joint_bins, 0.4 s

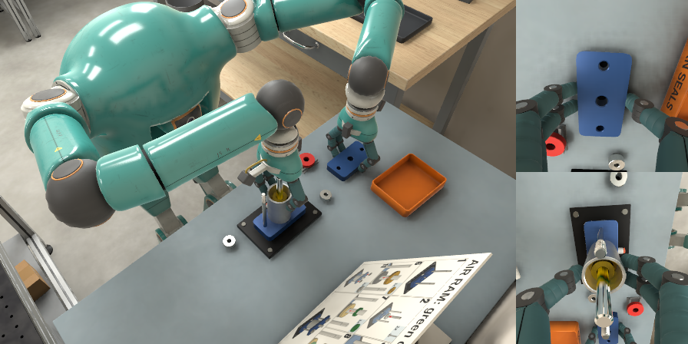R joints 137 44 -77 92 110 -95 -101, 482 4 97, 0 0 -100, -100 0 0, 42, tips 0 -30 146, 12 30 147, -12 30 147. L joints 121 81 -79 114 -77 88 60, 478 229 17, 0 0 -100, 100 0 0, 51, tips 0 34 145, 12 -34 146, -12 -34 146. Torso joints 331. Base. Camera 807 -303 749, -48 38 -79, 66 75 -4

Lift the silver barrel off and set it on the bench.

129 128 129 127 129 126 128 51 128 136 124 128 123 126 128 123 126 138 131 140 120 145 139 123 132 128 136 128 128 122 128 128 121 128 128 128 128 128
